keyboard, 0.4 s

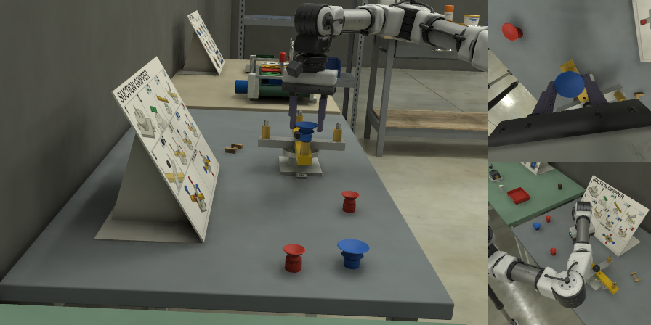R 147 309 1220, 0 100 0, -96 0 28, 49. Base. Camera 452, 1 31 95, 100 -3 0

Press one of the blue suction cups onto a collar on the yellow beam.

> a1 f10 s1 x10
